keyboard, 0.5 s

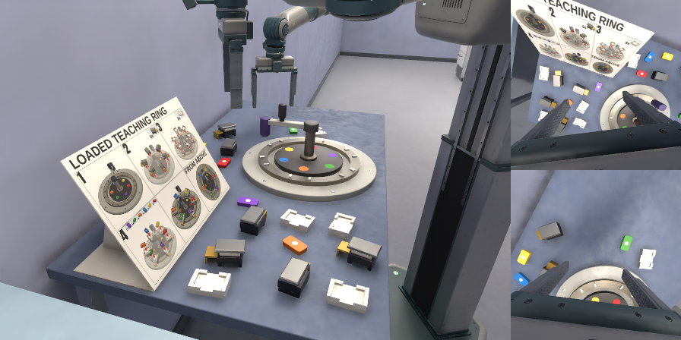R 71 400 1302, 0 100 0, 98 0 18, 128. L -50 234 829, 0 100 0, -17 0 98, 128. Base. Camera 546, 1 46 89, 100 -1 0

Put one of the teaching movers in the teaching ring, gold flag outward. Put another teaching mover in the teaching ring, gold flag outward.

R> a8 s6 e1 x6 L> d1 f23 s19 e1 x18
